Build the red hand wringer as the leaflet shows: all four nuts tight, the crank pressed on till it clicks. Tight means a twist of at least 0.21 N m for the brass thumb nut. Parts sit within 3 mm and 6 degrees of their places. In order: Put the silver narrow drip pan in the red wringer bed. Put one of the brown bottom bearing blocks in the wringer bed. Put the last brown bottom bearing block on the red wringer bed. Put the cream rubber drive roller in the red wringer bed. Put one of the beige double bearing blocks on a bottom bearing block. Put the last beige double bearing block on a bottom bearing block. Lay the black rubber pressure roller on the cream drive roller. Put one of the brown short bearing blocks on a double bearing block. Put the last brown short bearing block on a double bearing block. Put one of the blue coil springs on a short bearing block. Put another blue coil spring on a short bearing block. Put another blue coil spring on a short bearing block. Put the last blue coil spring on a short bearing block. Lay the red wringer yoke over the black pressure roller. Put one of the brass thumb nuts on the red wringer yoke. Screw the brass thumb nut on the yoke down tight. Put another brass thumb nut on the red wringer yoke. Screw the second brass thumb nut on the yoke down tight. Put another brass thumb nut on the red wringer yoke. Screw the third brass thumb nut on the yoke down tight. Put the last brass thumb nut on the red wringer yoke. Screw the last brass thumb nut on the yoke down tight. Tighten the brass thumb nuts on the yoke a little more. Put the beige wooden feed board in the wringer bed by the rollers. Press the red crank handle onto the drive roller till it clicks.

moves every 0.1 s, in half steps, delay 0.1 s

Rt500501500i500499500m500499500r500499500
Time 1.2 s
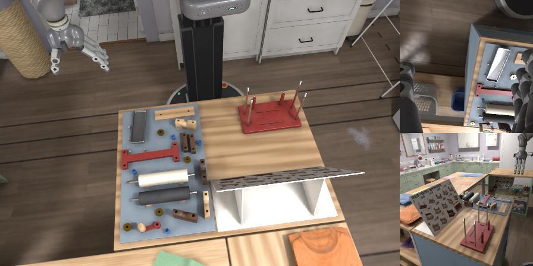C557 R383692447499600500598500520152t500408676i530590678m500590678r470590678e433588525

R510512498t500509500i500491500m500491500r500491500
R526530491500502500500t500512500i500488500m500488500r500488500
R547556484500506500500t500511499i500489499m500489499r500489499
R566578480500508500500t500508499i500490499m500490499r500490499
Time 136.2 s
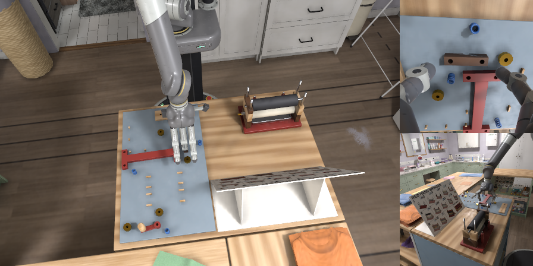C557 R473745405501600495512495401093t500440676i530624657m500557678r470625657e451600469

hold
hold
R501514502
R501532502
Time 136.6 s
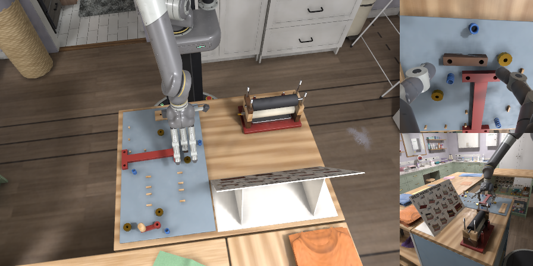C557 R473745405501600495512495401093t500440676i530624657m500557678r470625657e451600468

R501540502502500499500
R501538502
R498526501
R500514500
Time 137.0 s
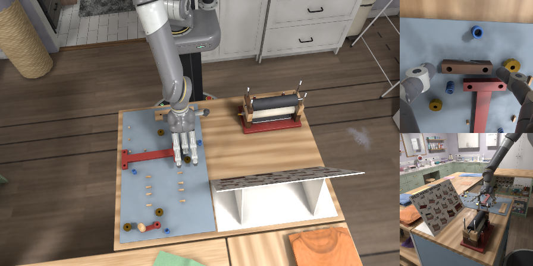C557 R473753405501600496512496401093t500440676i530624657m500557678r470625657e451604463

R500506500
R501506502
hold
hold
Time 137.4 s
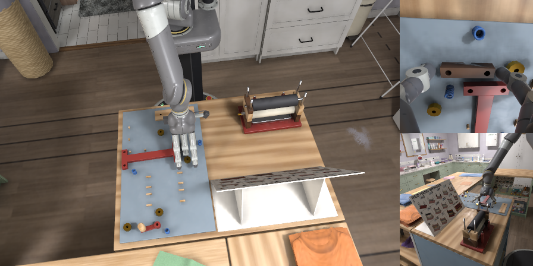C557 R473756406501600496512496401093t500440676i530624657m500557678r470625657e451605461

hold
hold
hold
R498500501
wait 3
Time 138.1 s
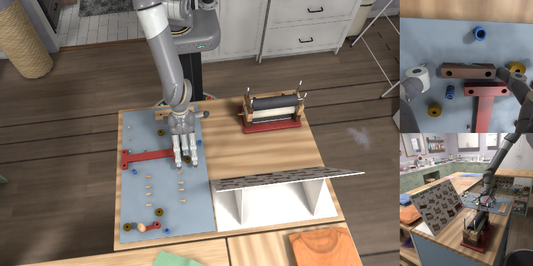C557 R473756406501600496512496401093t500440676i530624657m500557678r470625657e451605461

Rt500505500m500495500
hold
Rm500495500
Rt500504500m500496500
Rt500501500m500499500
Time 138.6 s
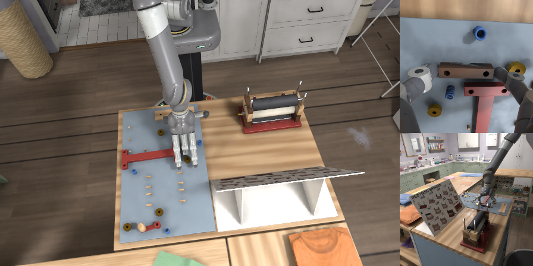C557 R473756406501600496512496401084t500444676i530624657m500552678r470625657e451605461

Rt500507500i500497502m500489499r500497503
Rt500516499i500493506m500475496r500493506
Rt500525497i500492506m500463492r500493506
Rt500520498i500492506m500471495r500492506
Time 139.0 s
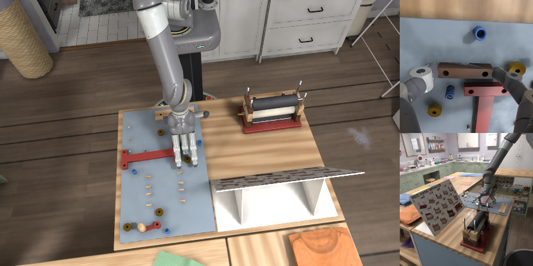C557 R473756406501600496512496401078t500447676i530620661m500548678r470621661e451605461

Rt500514499i500492506m500479497r500492506
Rt500510499i500492505m500486498r500492506
Rt500507499i500492505m500490499r500492505
Rt500505500i500492505m500493500r500492505
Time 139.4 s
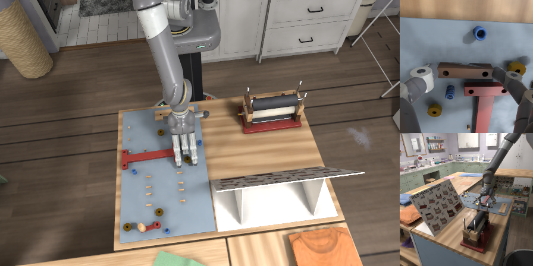C557 R473756406501600496512496401079t500447676i530610668m500549678r470611667e451605461

Rt500504500i500492505m500494500r500492505
Ri500493504r500492504
R500486500t500506500i500493504m500490499
R501464502t500508500i500494503m500488499r500496502
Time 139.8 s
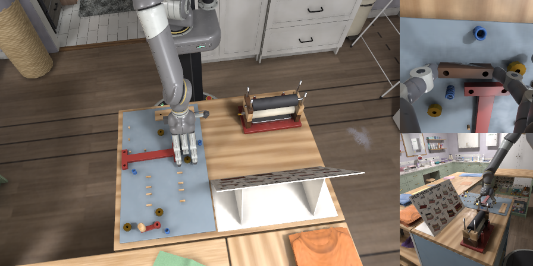C557 R473755406501600496512496401080t500446676i530601673m500550678r470601673e451605461

R505450502r500495502
R511450506t500510499i500497501m500486498
R528448510t500509500m500487499
R552440515
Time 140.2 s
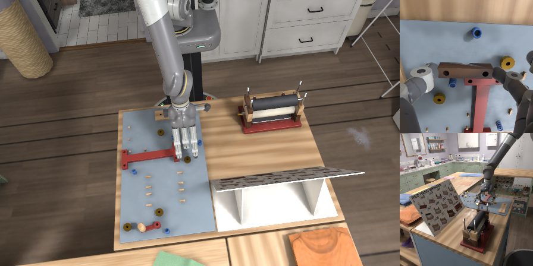C557 R476743407501600495512495401079t500447676i530595676m500549678r470595676e453599470

R576432519500498500500t500507499m500489499
R595426522
R601424522t500512499i500503499m500481498r500503499
R600424524t500521498i500505498m500468494r500504498e527482538
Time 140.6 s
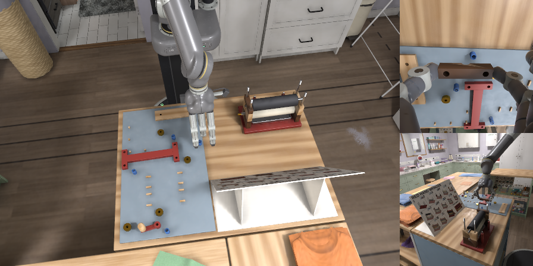C557 R493729411501600495512495401079t500447676i530595676m500550678r470595676e459594478

R600426524t500527496i500502499m500459490r500502499
R604428525t500527495i500499500r500499500
R611436526t500527495i500497501r500498501
R615444529502498499500r500498501
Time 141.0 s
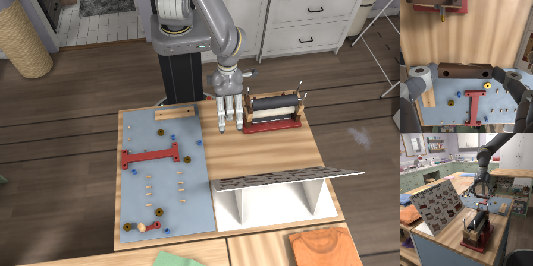C557 R516713416501600495512495401077t500448676i530597675m500548678r470597675e466590486

R616452532r500498501
R617460534t500525496i500498501m500463492r500498501
R619472538t500518498m500472495r500497501
R620484540t500512499i500498501m500480497r500498501
